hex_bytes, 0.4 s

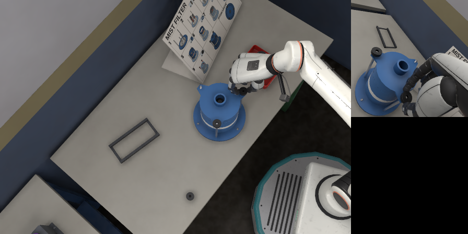R 127 1255 510, 0 100 -1, -98 0 21, 8, tips 14 46 176, 30 88 179, 10 63 98, -14 59 88, -31 58 79. Camera 2308, -9 95 31, 100 9 0

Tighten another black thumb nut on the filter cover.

800800800800800800EC480E7708157C0895821800800800800800800800800800
